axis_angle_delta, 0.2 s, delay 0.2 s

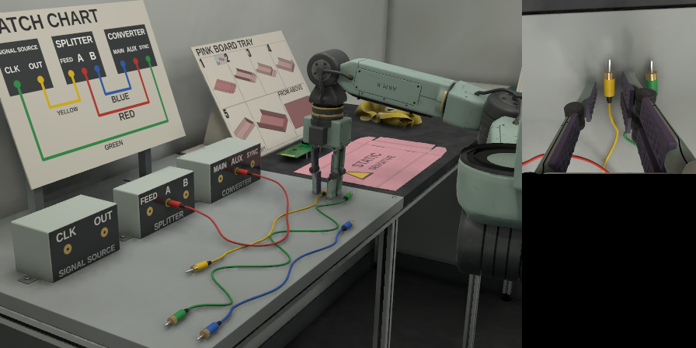R 582 -446 19, 0 0 -100, -97 25 0, 28. Camera 233 886 489, 33 -89 -31, -94 -35 0

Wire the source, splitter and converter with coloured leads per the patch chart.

position: 0.0 0.0 0.0; gripper: 0.0
